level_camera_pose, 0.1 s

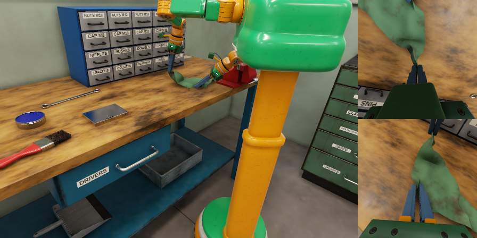R 111 397 1099, -70 69 20, 22 -5 97, 7. L -33 335 1160, -17 98 6, -37 -1 -93, 2. Camera 1293, 2 48 88, 100 -4 0
R528599525430569520522495597007 L492584540483598506463499407002

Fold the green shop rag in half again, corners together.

R528600526431569520523494597008
